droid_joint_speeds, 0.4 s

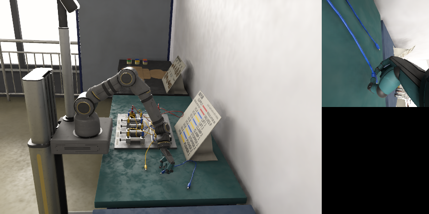R joints 4 46 -9 105 109 -39 -85, 452 -211 25, -36 -28 -89, 61 -79 0, 2, tips 15 28 90, 16 48 91, 5 37 56. Torso joints 592. Base. Camera 299 -1295 832, 10 92 -39, 99 -9 6

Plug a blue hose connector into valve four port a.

[-0.17, -0.53, -0.16, 0.55, -0.61, 0.68, 0.72, 1.00, 0.002, 0.019, -0.012, 0.003, -0.016, -0.012, 0.000, 0.003, -0.006, 0.000, 0.000, 0.000, 0.000]
